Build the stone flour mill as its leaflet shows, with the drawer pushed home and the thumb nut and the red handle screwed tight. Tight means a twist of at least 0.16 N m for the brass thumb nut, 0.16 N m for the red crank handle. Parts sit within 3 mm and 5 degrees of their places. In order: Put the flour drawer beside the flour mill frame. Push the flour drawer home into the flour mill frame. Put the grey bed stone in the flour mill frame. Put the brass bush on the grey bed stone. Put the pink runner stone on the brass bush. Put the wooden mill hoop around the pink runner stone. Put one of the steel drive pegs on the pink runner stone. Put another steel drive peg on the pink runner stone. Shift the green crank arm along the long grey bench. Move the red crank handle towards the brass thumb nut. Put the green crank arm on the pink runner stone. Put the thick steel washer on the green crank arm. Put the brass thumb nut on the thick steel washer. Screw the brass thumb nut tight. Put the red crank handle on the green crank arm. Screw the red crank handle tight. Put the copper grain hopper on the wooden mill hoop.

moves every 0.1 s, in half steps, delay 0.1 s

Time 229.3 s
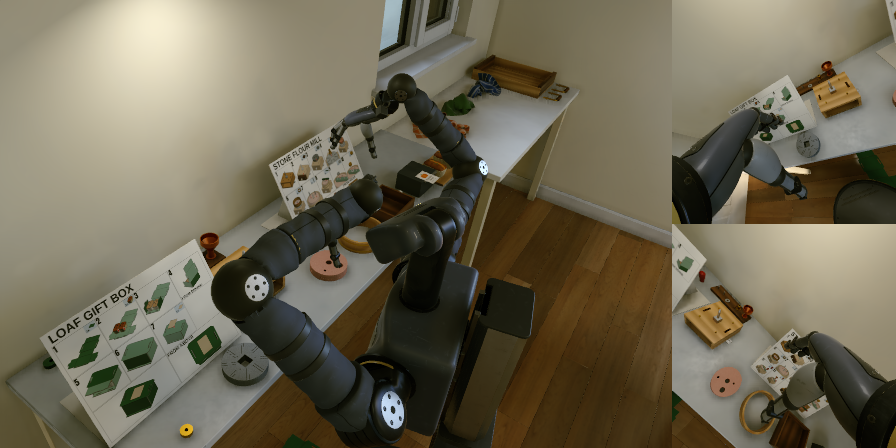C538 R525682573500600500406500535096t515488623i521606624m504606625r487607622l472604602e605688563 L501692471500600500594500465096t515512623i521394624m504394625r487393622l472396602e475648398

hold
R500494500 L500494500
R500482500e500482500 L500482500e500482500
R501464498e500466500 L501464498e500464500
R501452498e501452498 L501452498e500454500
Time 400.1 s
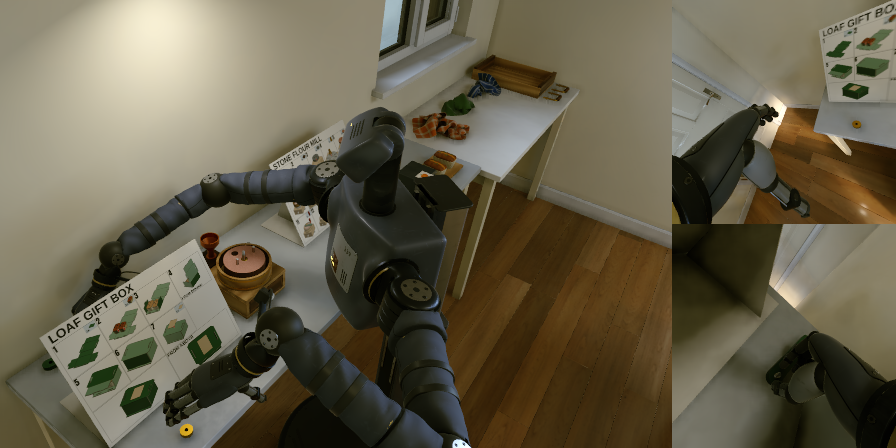C538 R364782483499600500450499413012t515528625i515565626m506544574r490540566l478539560e433710554 L465705385500600500599500517096t515528614i521379614m504378615r487378612l471382591e554684350

hold
R500500500t500507500i501493500
hold
Ri501493500
Rt500506500i501493500
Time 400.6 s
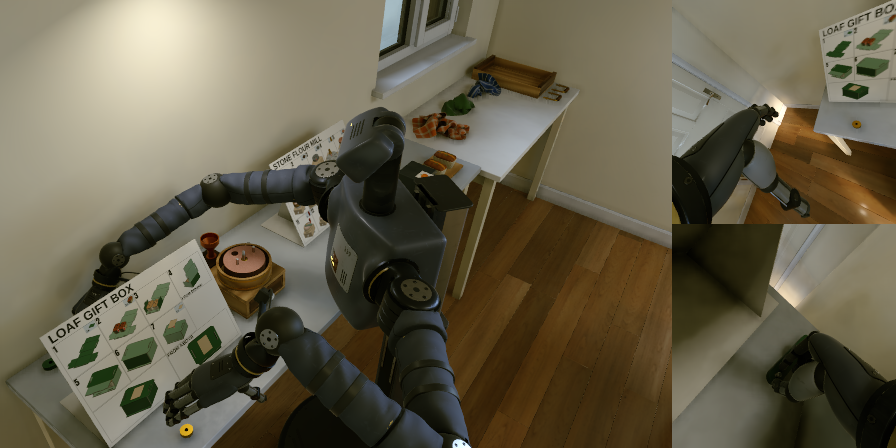C538 R364782483499600500450499413005t515533625i516560626m506544574r490540566l478539560e432710554 L465705385500600500599500517096t515528614i521379614m504378615r487378612l471382591e554684350

Rt500505500i501493500
Rt500501499i501494499
Rt500505498i500494498m500500499l501500499
Rt501509496i501491496m500500497r500500497l501501498
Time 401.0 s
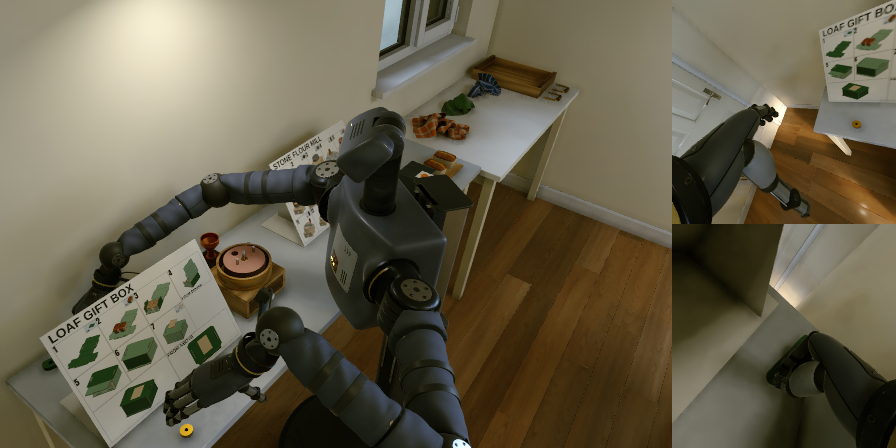C538 R364782483499600500450499413000t515535625i517555626m506544574r490540566l478539560e432710554 L465705385500600500599500517096t515528614i521379614m504378615r487378612l471382591e554684350

Rt501514495i502489495l501500497
Rt501513496m500500497r500500497
Rm500500497r500500497l500500498
Rm500500497r500500497l501500498
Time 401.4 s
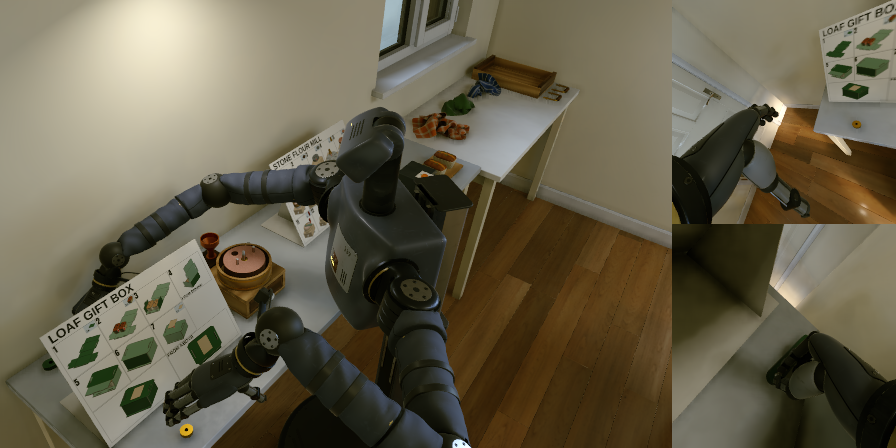C538 R364782483499600500450499413000t515537624i517554625m506544571r490540563l479539557e432710554 L465705385500600500599500517096t515528614i521379614m504378615r487378612l471382591e554684350

Rm500500497l501501498
Rm500500497r500500497l500501498
hold
R504498507502500501500m500500497r500501497l500500498
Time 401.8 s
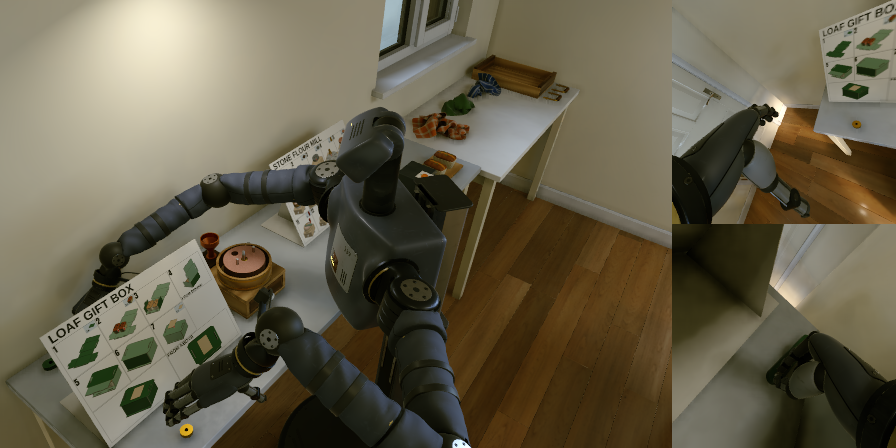C538 R364782483499600500450499413000t515537624i517554625m506544567r490540559l479540554e433710554 L465705385500600500599500517096t515528614i521379614m504378615r487378612l471382591e554684350

R508498523502502501500
R510500536501504502500m500500497r500501498l500501498
R512500541501506502500
R515498540501506502500
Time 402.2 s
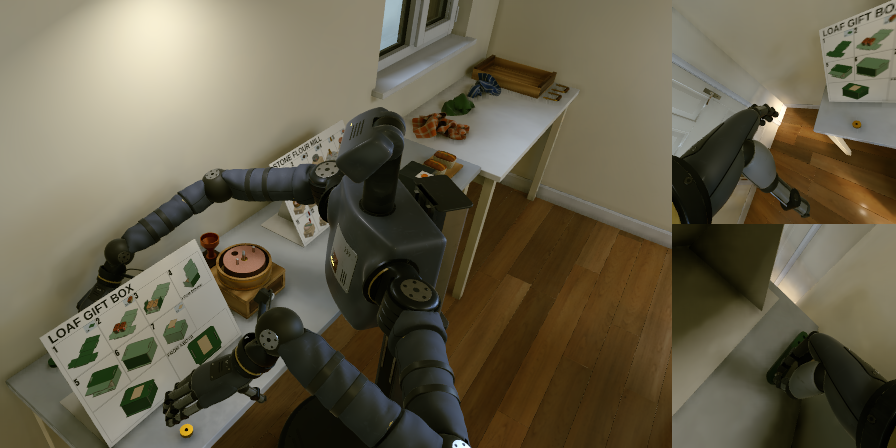C538 R366782488498600501448500414000t515537624i517554625m506544564r490541557l479541552e433709559 L465705385500600500599500517096t515528614i521379614m504378615r487378612l471382591e554684350

R515498540501504502500m500501499r500501499l500501499e509482540
R519500541
R525500541502502501500
R529500542t503512496r499502500
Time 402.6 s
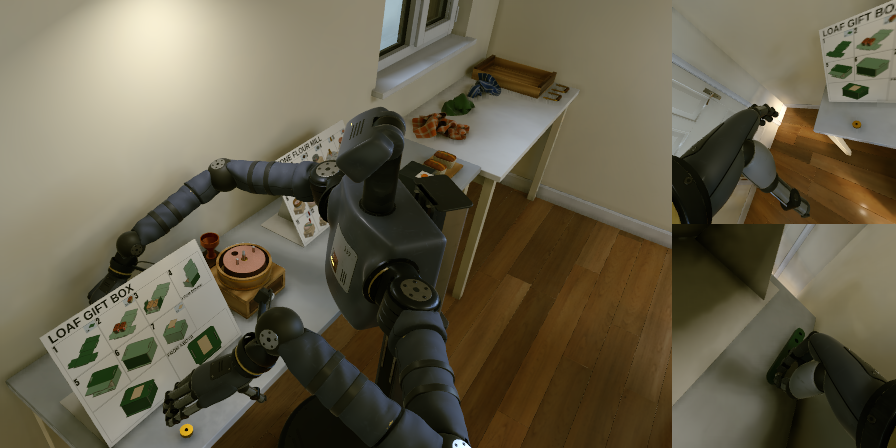C538 R370782498496600502446500416000t514537624i517554625m506545563r490542556l478542551e437706570 L464705385500600500599500517096t515528614i521379614m504378615r487378612l471382591e554684350

R529498542500502500500
R529500542
R529500540
R529500528499500498500
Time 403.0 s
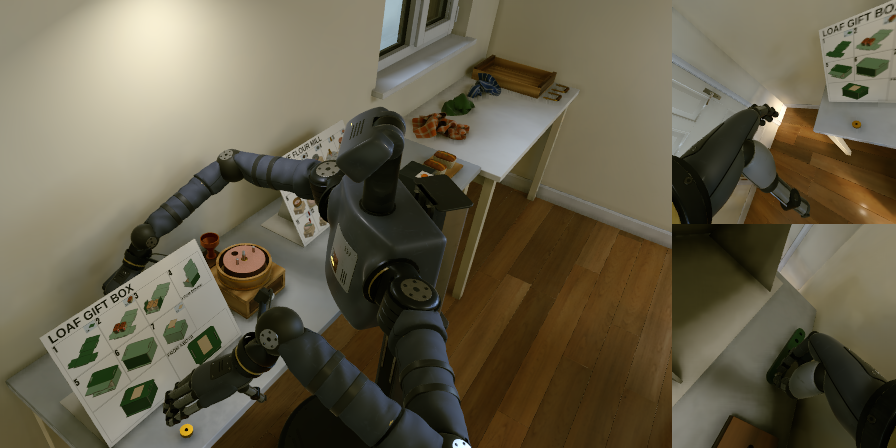C538 R377782507496600502445500417000t515537624i517554625m506545563r490543556l478542551e441704580 L465705385500600500599500517096t515528614i521379614m504378615r487378612l471382591e554684350

R532500506496500493500
R531500487493498489500
R528500475493496489500
R525500468495494490500
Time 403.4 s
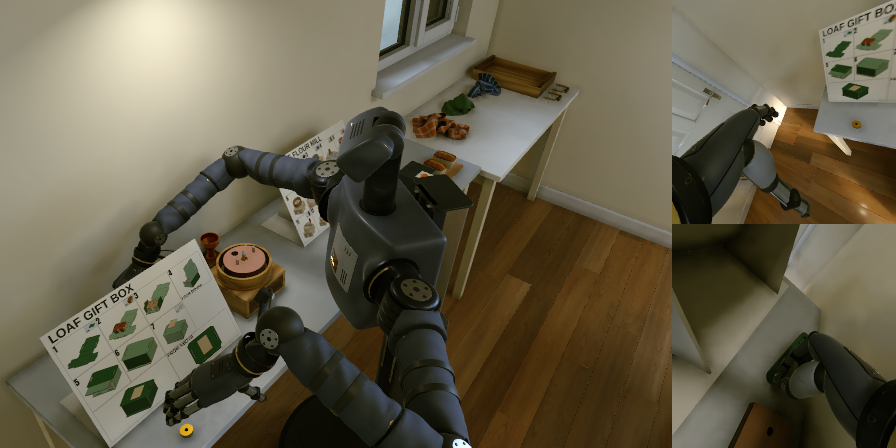C538 R383782506501600498445499416000t516537624i517554625m506545563r490543556l478542551e443704583 L465705385500600500599500517096t515528614i521379614m504378615r487378612l471382591e554684350

R519500466495494490500
R514500467495494490500e491504483
R512498466495496490500t500508498i501492498e491502483
R511498466496496493500t499505499i500495499m500500501r500499500l501500501e489504480
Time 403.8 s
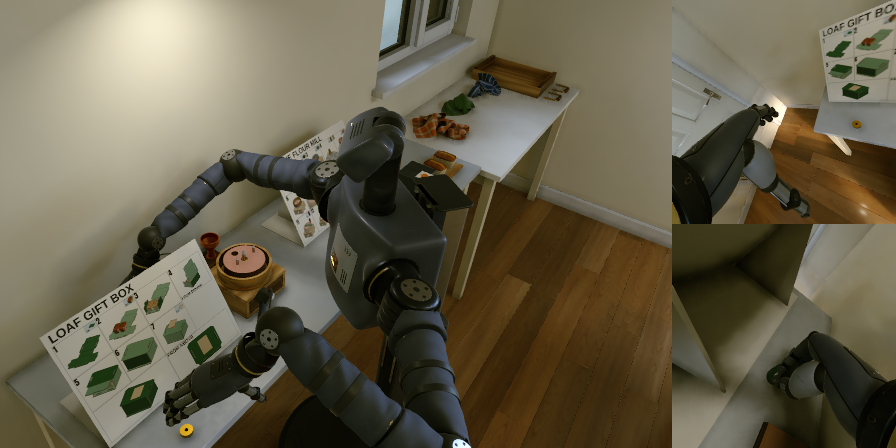C538 R387782499509599495449500414000t517537624i517554625m506545563r490543556l478542551e442706580 L465705385500600500599500517096t515528614i521379614m504378615r487378612l471382591e554684350

R507500469496494493500m500499502r500499502l501499502e490508478
R507500477i501494498m500499503
R504500489t499506498
hold
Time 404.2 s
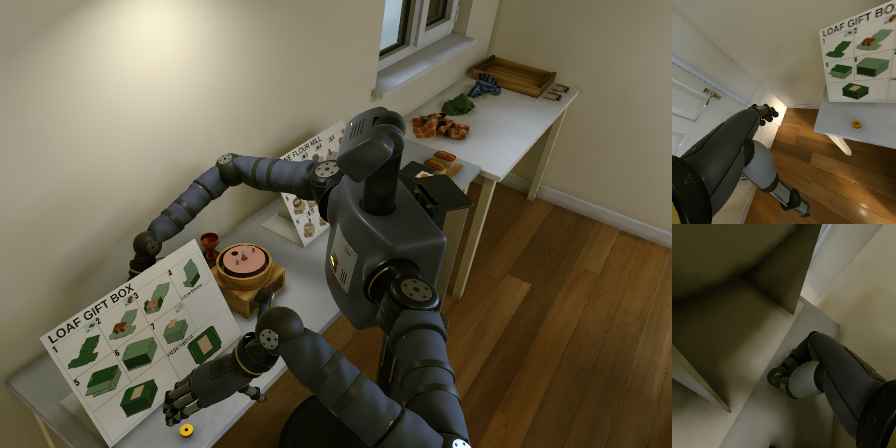C538 R388782493513599493452500413000t517536625i516555626m506544566r490542558l479541553e439707576 L464705385500600500599500517096t515528614i521379614m504378615r487378612l471382591e554684350

hold
hold
hold
R493500489499500498500
R486500479497502495500
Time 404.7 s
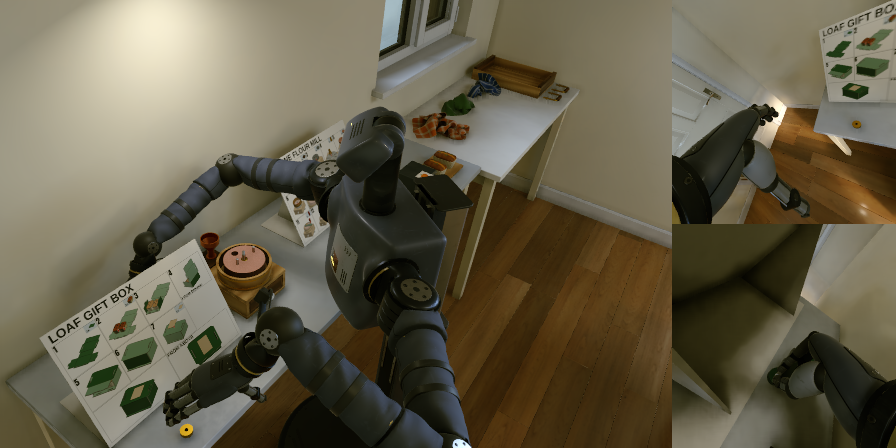C538 R388782492513599492451500413000t517536625i516555626m506544566r490542558l479541553e439707575 L465705385500600500599500517096t515528614i521379614m504378615r487378612l471382591e554684350

R483500472497504495500t498507498i501493498l500500501
R483500472497504497500
R483500472497504497500
R483500474499506496500t500506498i500495498
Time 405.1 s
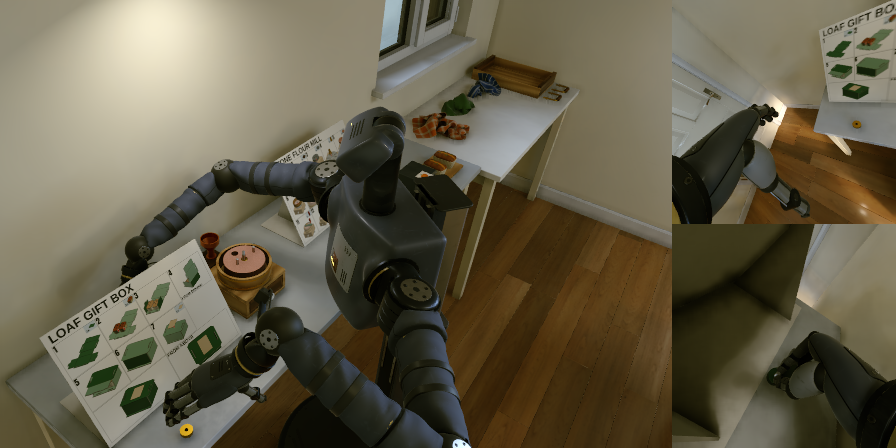C538 R384782486516598490449500414000t515537624i516554626m506544566r490542558l478541553e437709569 L465705385500600500599500517096t515528614i521379614m504378615r487378612l471382591e554684350

R483500474499506496500i501495498
R484500476497506497500r500499501
R492500485t502505499m500500501
Rt501503499i500497499
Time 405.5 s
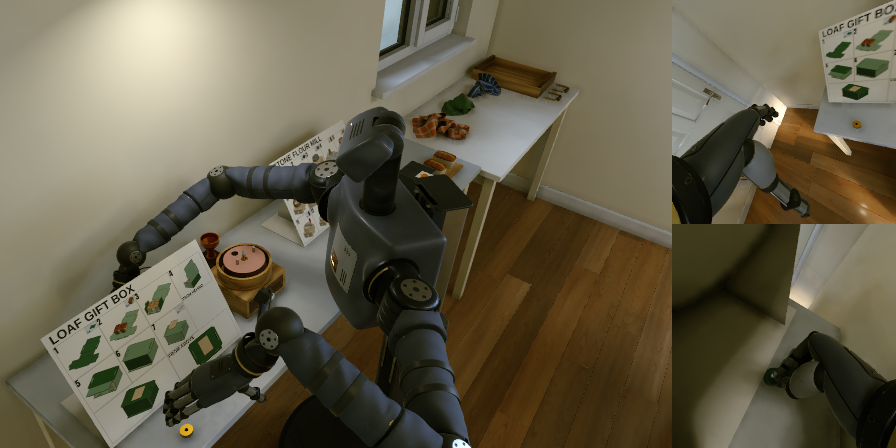C538 R381783482519597488446500416000t514540623i517551625m506544566r490542559l478541554e435710564 L464705385500600500599500517096t515528614i521379614m504378615r487378612l471382591e554684350

R500498500t501504499i500496499
Rt502505498i501495498m500500499r500501499l501500499
Rt502506498l500500499
Rt501501499i500500499m500500501r500500501l501499501
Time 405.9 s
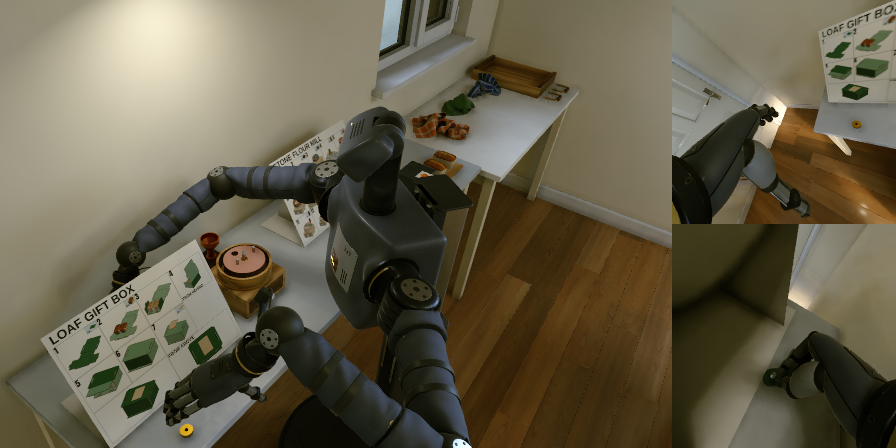C538 R381782482518597488446500416000t514540623i517550624m506544566r490542559l478541553e435710564 L465705385500600500599500517096t515528614i521379614m504378615r487378612l471382591e554684350

Rt501494501i499509501m500500505r500500503l501498503
Rt501488501i498515501m500499507r500498506l500499503
Rt501488501l501498503
Rm500499503l501499503
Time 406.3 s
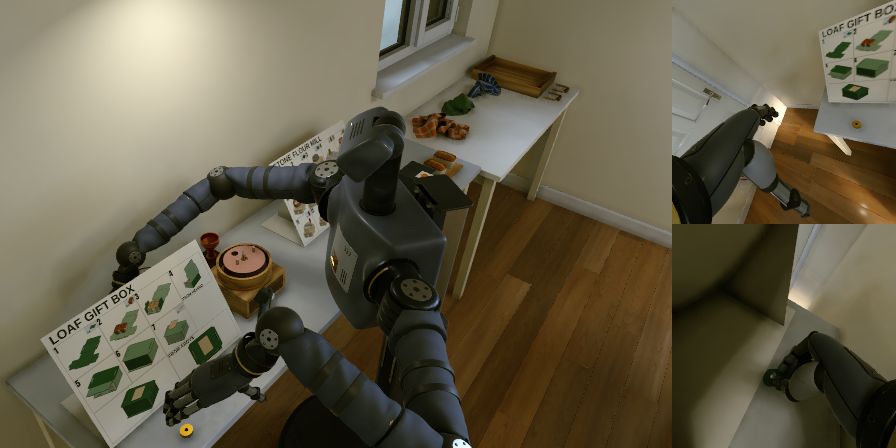C538 R381782482518598488446500416005t515532624i516561625m506543572r490541563l478539556e435710564 L465705385500600500599500517096t515528614i521379614m504378615r487378612l471382591e554684350

Rt500497500m500500502r500500502l500500502
Rl500500501
R500498500500498500500l500501501
R500484500501488502500
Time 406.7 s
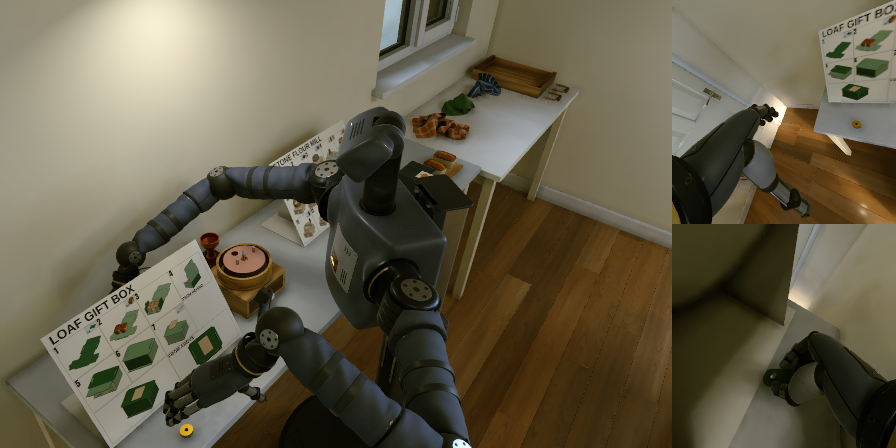C538 R381782482518598488446500416013t515527624i515566625m506543574r490540566l479538558e435710564 L465705385500600500599500517096t515528614i521379614m504378615r487378612l471382591e554684350

R498472499503476505500
R488470498505470510500
R479478500507470517500
R473486500509472524500
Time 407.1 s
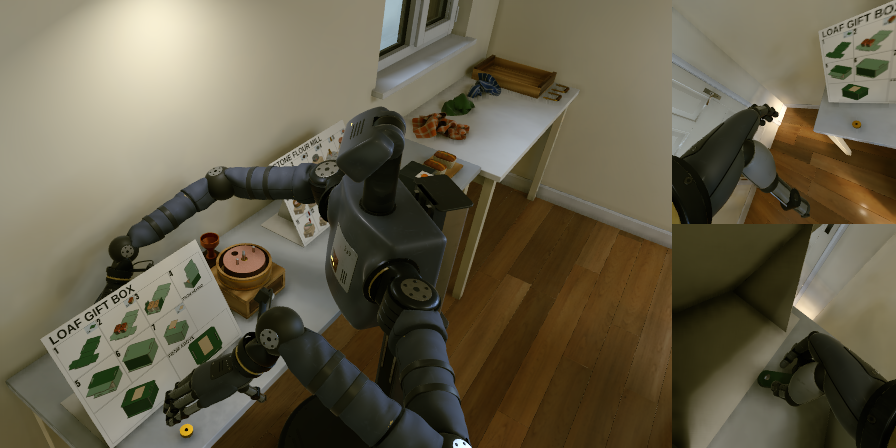C538 R380777482514599493461499408013t515527624i515566625m506543574r490540566l479539559e434710562 L465705385500600500599500517096t515528614i521379614m504378615r487378612l471382591e554684350

R468492501509472526500
R466494502508474528500e495492484
R466494500506474529500e494490486
R472494502504478526500e496494493
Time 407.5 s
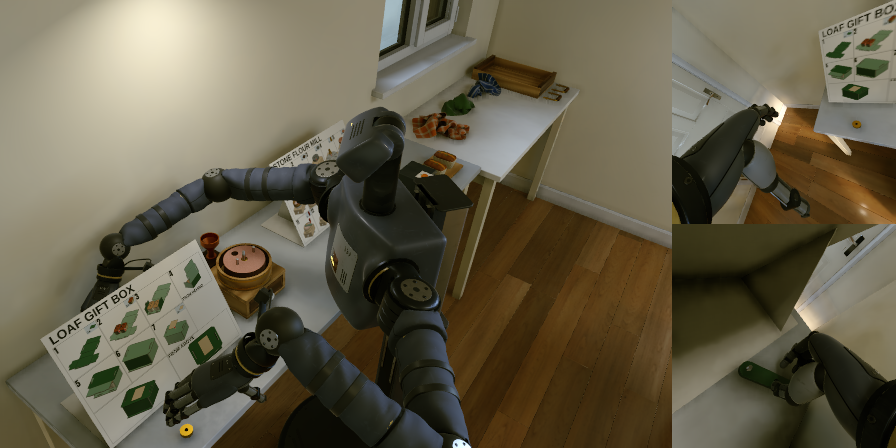C538 R371775482493600501483500401013t515527624i515566625m506543574r490540566l479539559e433708557 L465705385500600500599500517096t515528614i521379614m504378615r487378612l471382591e554684350

R478496504504482520500e501504496
R487496502502490513500e499504498
R496500499
hold
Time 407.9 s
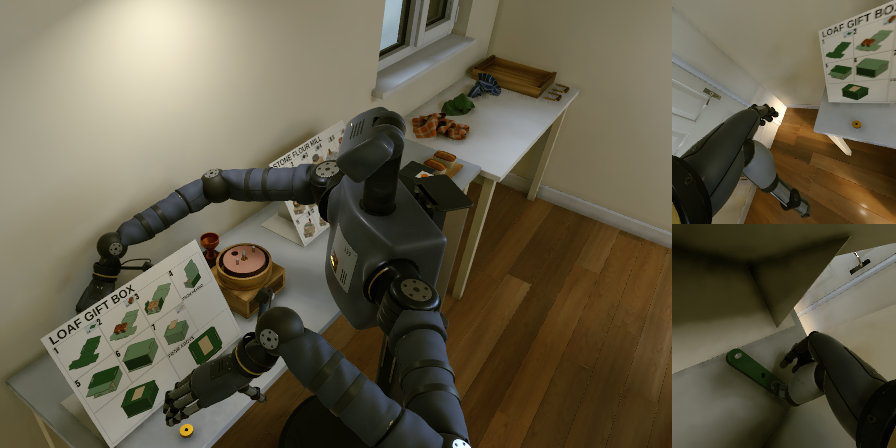C538 R368775483483598502491500400013t515527624i515566625m506543574r490540566l479539559e433708557 L465705385500600500599500517096t515528614i521379614m504378615r487378612l471382591e554684350

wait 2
Rt500499500i500502500
Rt500491502i500512502m499501511
Rt500477502i501525502m498515535
Rt500467500i504532500m497544548
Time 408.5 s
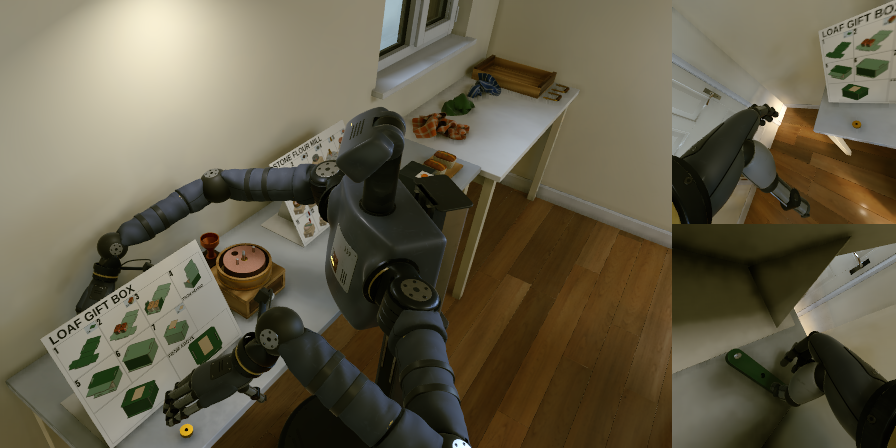C538 R368775483483598502491500400021t515522625i515573627m506543581r490540566l479539559e433708557 L465705385500600500599500517096t515528614i521379614m504378615r487378612l471382591e554684350

Rt500470497i507526497m499558538
Ri507516497m502543516
Rm503525501
Rm502510499
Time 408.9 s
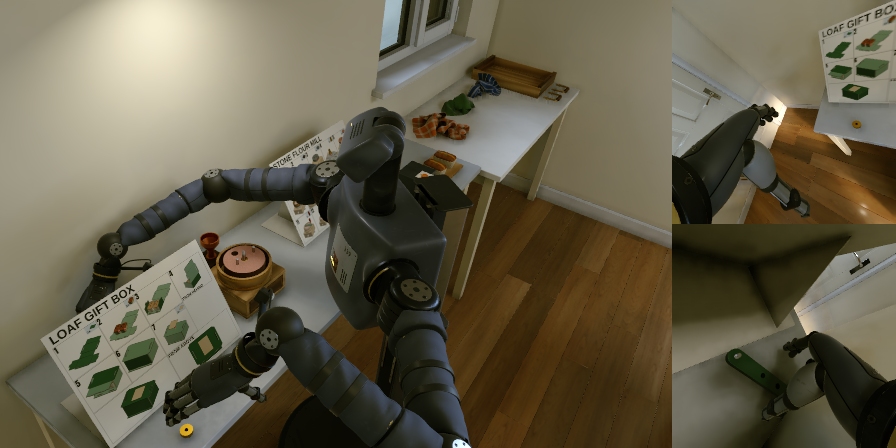C538 R368775483483598502491500400096t515489623i523604625m506600626r490540566l479539559e433708557 L465705385500600500599500517096t515528614i521379614m504378615r487378612l471382591e554684350

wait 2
Rm500501500
hold
Rt500502501i500495501m500498500
R501508502499500496500t500510501i500485501m500489500
R503518503497502489500t500512501i500485501m500488500
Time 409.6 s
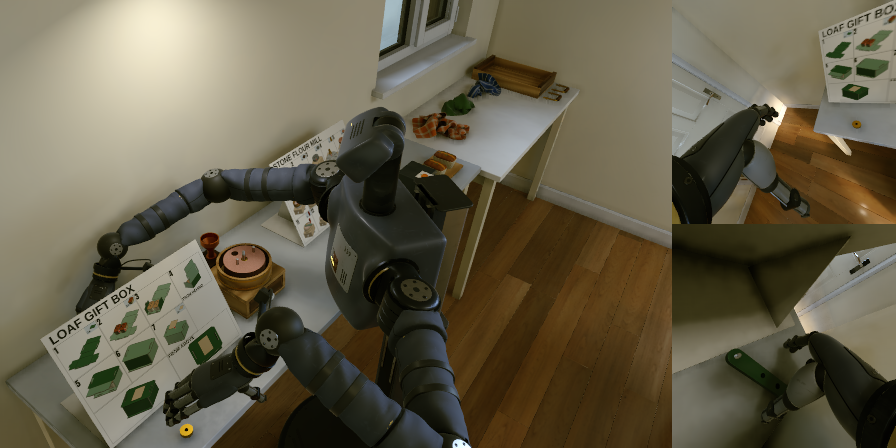C538 R368775483483598502491500400096t515488623i523605624m506606625r490540566l479539559e433708557 L465705385500600500599500517096t515528614i521379614m504378615r487378612l471382591e554684350

R506524502t500513501i500488500m500488500
R504524501499502496500i500488500m500488500
R502524501501502498500i500488500m500488500
R500522500t500502498i500495500m500488500
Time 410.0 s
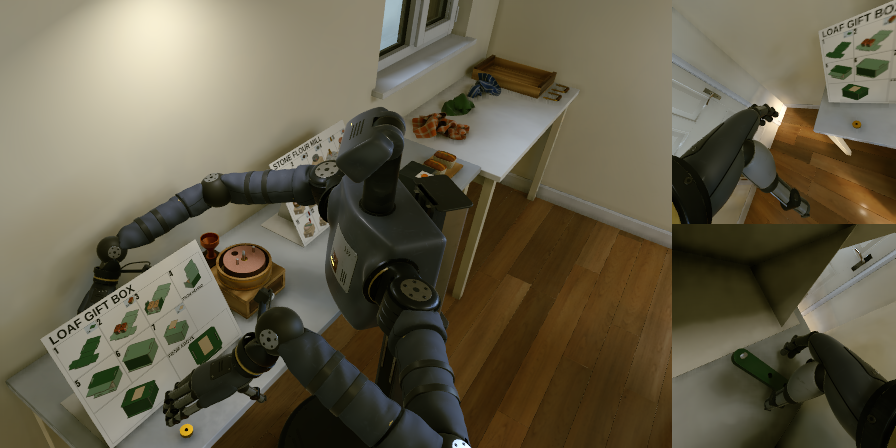C538 R369780483488599501490500401067t515504626i523584625m506588625r490540566l479539559e433712554 L465705385500600500599500517096t515528614i521379614m504378615r487378612l471382591e554684350

R500514500t500507499i500495500m500495500
Rt500510500m500495500
R500500500t500502500i500499500m500499500
Rt500505500i500496500m500494499r500500499
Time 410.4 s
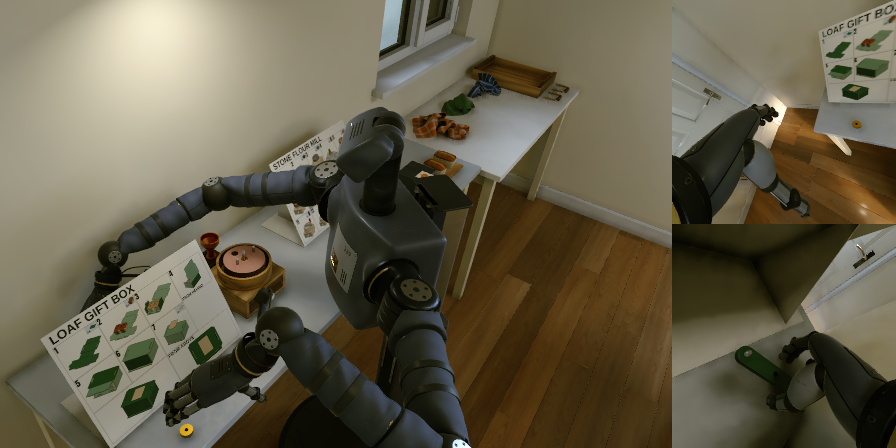C538 R369783483489599501490500401053t515511625i523578626m506580625r490540566l479539559e433713554 L465705385500600500599500517096t515528614i521379614m504378615r487378612l471382591e554684350

Rt500504500i500499500m500498500r500500501
hold
Rt500502500i500500499m500499500r500500501
R500500500t500508499i500496499m500496499r500500498l500500499
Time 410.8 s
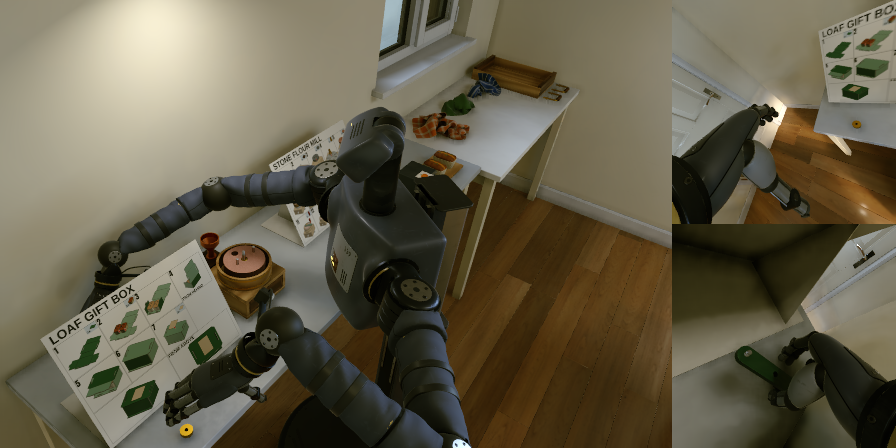C538 R369782483489599501489500401047t515515625i523576626m506577625r490540566l479539559e433713554 L465705385500600500599500517096t515528614i521379614m504378615r487378612l471382591e554684350

R500508500t500501500i500499500m500499500r500500499l500500501
R500520500t500502500i500499501m500498500
R500518500t500504500i500497500m500496500r500500501
R500508500i500495500m500495500
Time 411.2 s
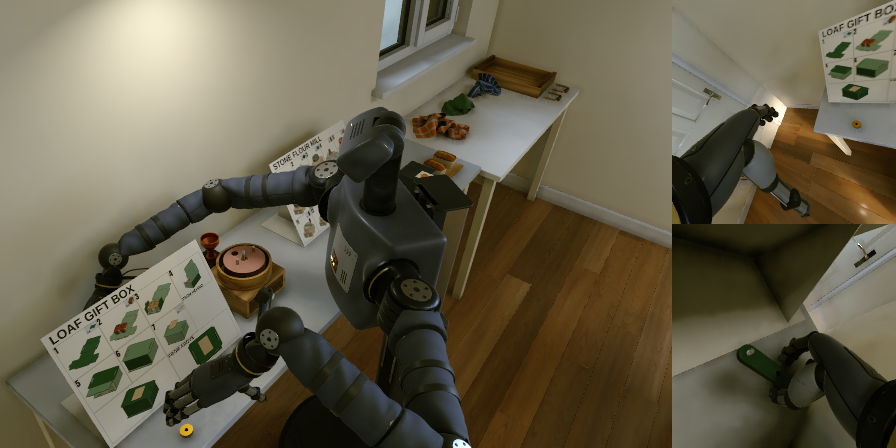C538 R369785483489599501490500401042t515518624i523575625m506574625r490540565l478539560e433714553 L465705385500600500599500517096t515528614i521379614m504378615r487378612l471382591e554684350

Rt500505500i500495500m500496500
Rt500504500i500496500m500496500
Rt500504500i500495500m500496500
Rt500504500i500495500m500496500
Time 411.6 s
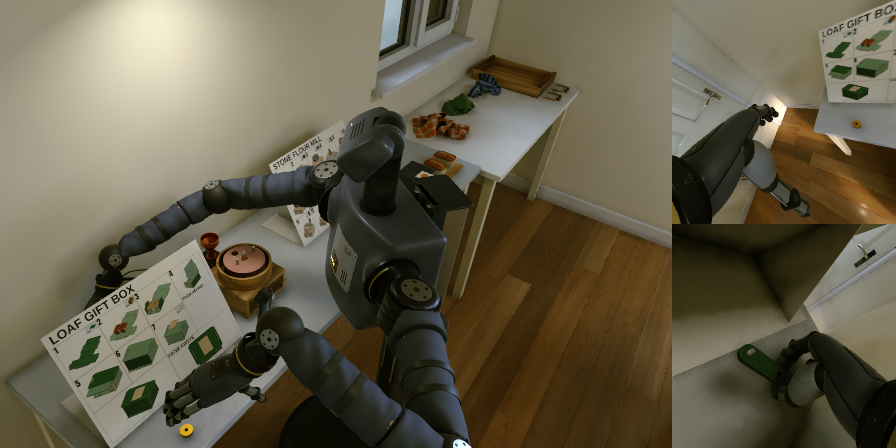C538 R369785483489599501489500401029t515524624i523569625m506568625r490540566l478539560e433714553 L465705385500600500599500517096t515528614i521379614m504378615r487378612l471382591e554684350

Rt500501500i500495500m500496500
Rt500499500i500495500m500496500
Ri500494500m500501500
Ri500494500m500501500
Rt500504499i500498499m500498499
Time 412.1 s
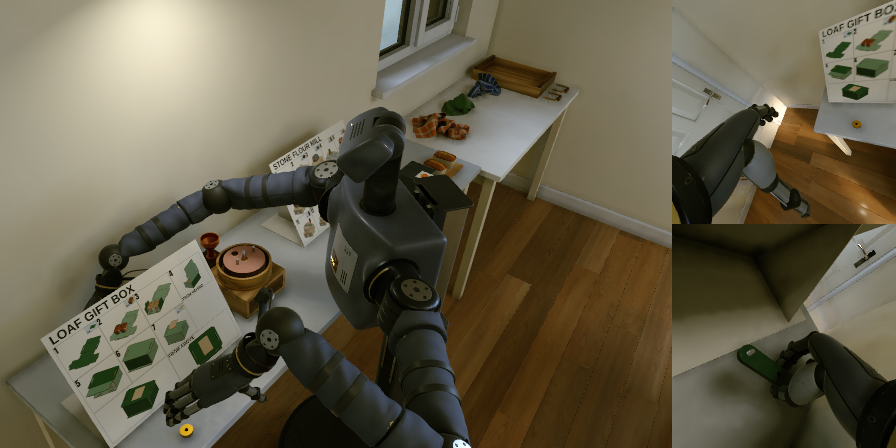C538 R369785483489599501489500401027t515523625i524564626m506565625r490540566l478539560e433714553 L465705385500600500599500517096t515528614i521379614m504378615r487378612l471382591e554684350

Rt501514497i499495498m500493498r500500498l501500498
Rt502522494i499491496m500490496r500500497l501500497
Rt502524493i498488496m499490496
Rm499490496r500500497l501500497
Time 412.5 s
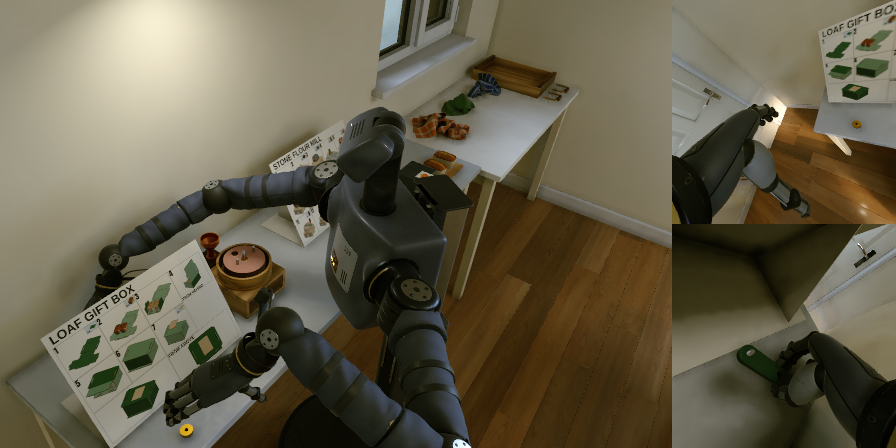C538 R369785483489599501489500401023t515526624i524564625m507564625r490540564l479539558e433714553 L465705385500600500599500517096t515528614i521379614m504378615r487378612l471382591e554684350

Rm499489496r500500497
Rl501500498
Rr500500497l500500498
hold
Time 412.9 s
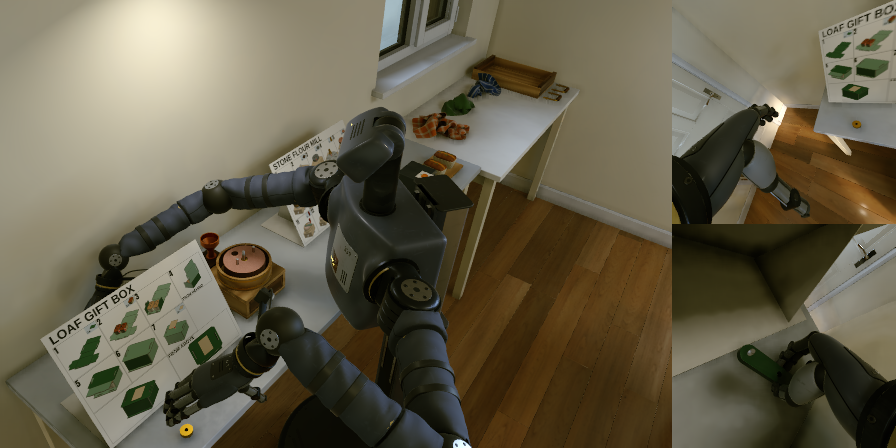C538 R369785483489599501490500401023t515526624i523564625m506564625r490540561l479539555e433715553 L465705385500600500599500517096t515528614i521379614m504378615r487378612l471382591e554684350

R499492502r500501497l500500498
R501482502
R503464503r500501498l500501498
R506452506e497470524
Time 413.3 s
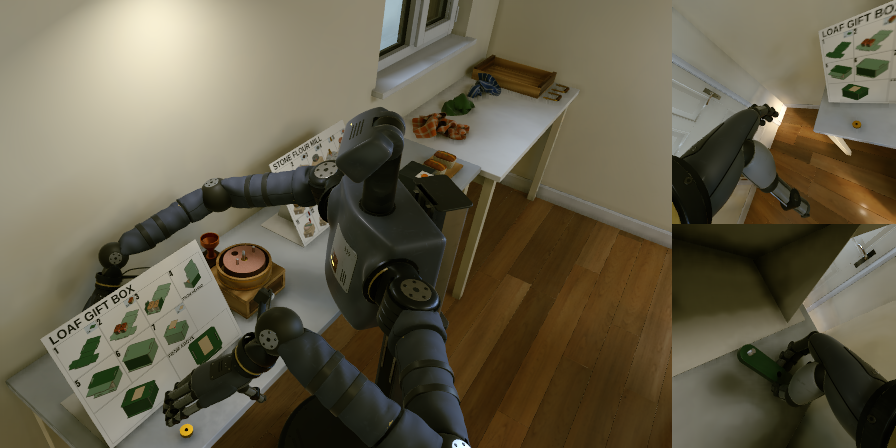C538 R369783483489599501489500401023t515526624i523563625m506564625r490541558l479539553e433714554 L464705385500600500599500517096t515528614i521379614m504378615r487378612l471382591e554684350

R516446517e500468540
R524448530498498499500r499501499l500501499e506466554
R536452547
R545452558501496498500
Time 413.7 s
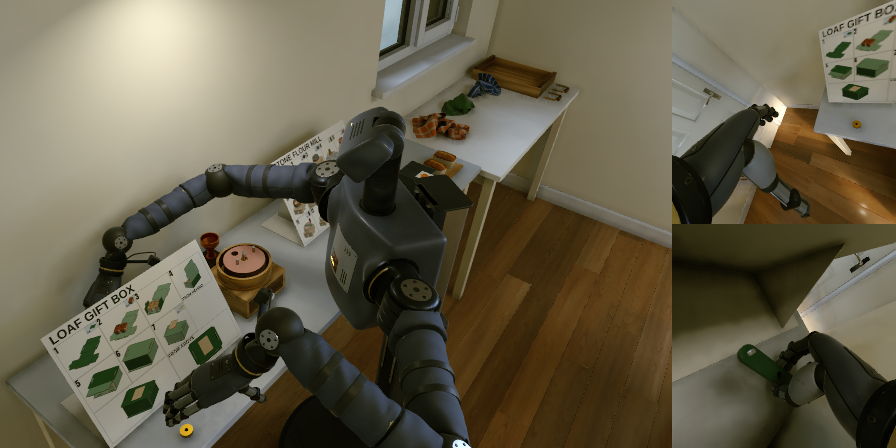C538 R373772488488599500490499400023t515526624i523563625m506564625r490541557l478541552e434707562 L465705385500600500599500517096t515528614i521379614m504378615r487378612l471382591e554684350

R551454566501496498500r500502499l500501499
R551452566500496500500
R553454566501494498500
R555454567501492498500
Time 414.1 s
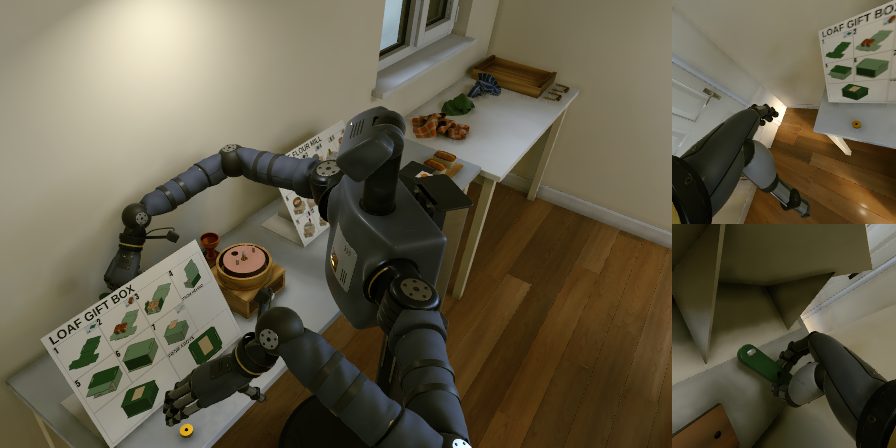C538 R384763502488599501493500400023t515526624i523563625m506564625r490543556l478542551e441701580 L465705385500600500599500517096t515528614i521379614m504378615r487378612l471382591e554684350

R554452569500490500500
R558450570500488500500
R560450571499484498500
R561450569499482498500
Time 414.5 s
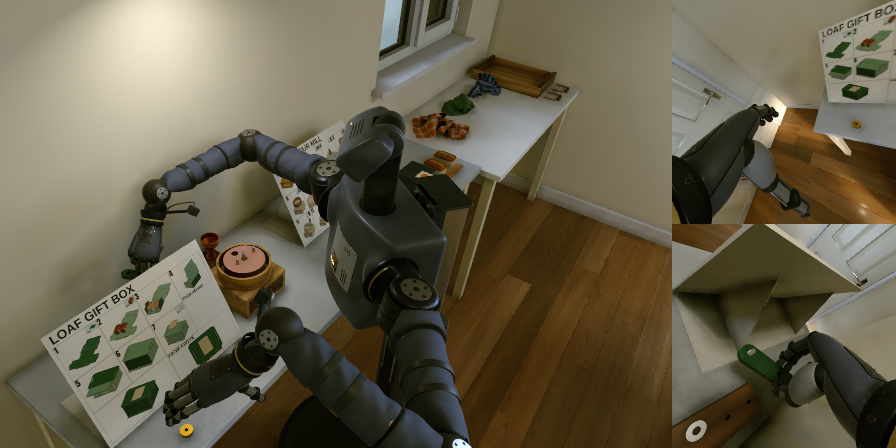C538 R396753516488599500501500400023t515526624i523563625m506564625r490543556l478542551e451697595 L464705385500600500599500517096t515528614i521379614m504378615r487378612l471382591e554684350

R562450565501476498500
R563450561501470498500
R563448553501462498500
R561448548501456498500
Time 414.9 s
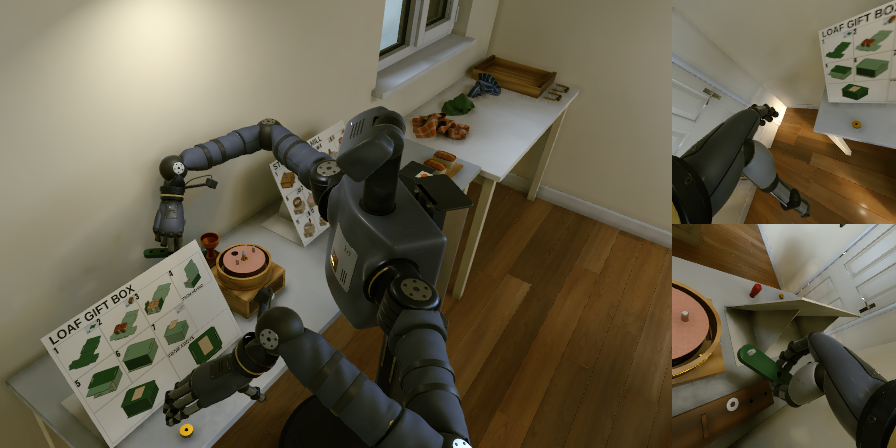C538 R409742530489599497519500402023t515526624i523563625m506563625r490543556l478542551e464693605 L465705385500600500599500517096t515528614i521379614m504378615r487378612l471382591e554684350

R551456539501458498500
R538468526501466498500
R521482513501480498500
R507492504
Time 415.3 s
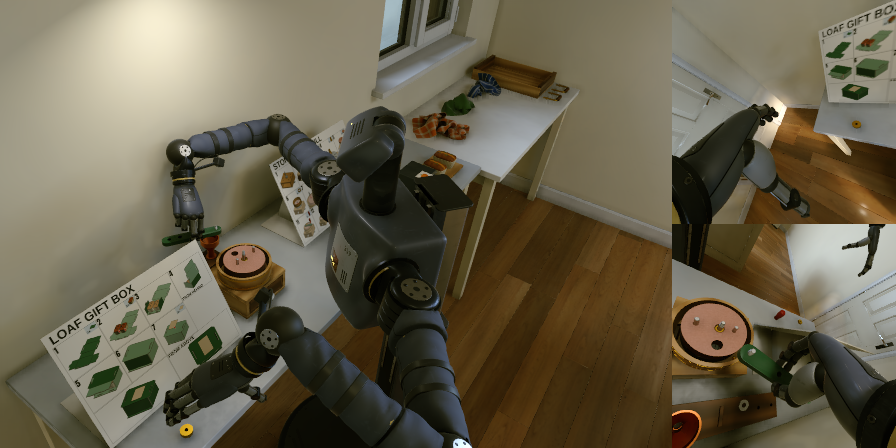C538 R419734537490599495545500410023t515526624i523563625m506563625r490543556l478542551e469691609 L465705385500600500599500517096t515528614i521379614m504378615r487378612l471382591e554684350

hold
hold
hold
B497500500
B487500500
